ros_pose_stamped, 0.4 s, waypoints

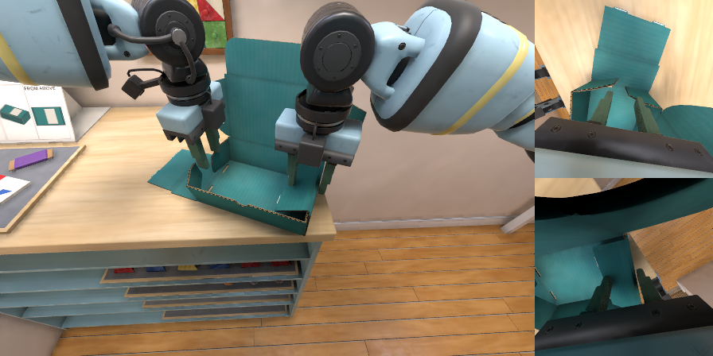R 480 -88 912, 0 -1 -100, -40 -92 0, 44. L 556 94 921, 7 -3 -100, 93 -37 8, 38. Base. Head -3 46. Camera 232 -4 1181, 70 -4 -72, -5 -100 0
right_pose: {position: {x: 0.4802, y: -0.0876, z: 0.9117}, orientation: {x: 0.979, y: -0.202, z: 0.001, w: 0.003}}
right_gripper: {position: 0.0442}
left_pose: {position: {x: 0.5563, y: 0.0937, z: 0.9206}, orientation: {x: 0.828, y: 0.560, z: 0.023, w: 0.031}}
left_gripper: {position: 0.0382}
base: {forward: 0.0000, left: 0.0000, turn_left: 0.000}
head: {pan: -0.051, tilt: 0.800}

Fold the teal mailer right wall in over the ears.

right_pose: {position: {x: 0.4790, y: -0.0890, z: 0.9007}, orientation: {x: 0.979, y: -0.202, z: 0.000, w: 0.005}}
right_gripper: {position: 0.0402}
left_pose: {position: {x: 0.5567, y: 0.0936, z: 0.9198}, orientation: {x: 0.828, y: 0.560, z: 0.023, w: 0.030}}
left_gripper: {position: 0.0381}
base: {forward: 0.0000, left: -0.0002, turn_left: 0.000}
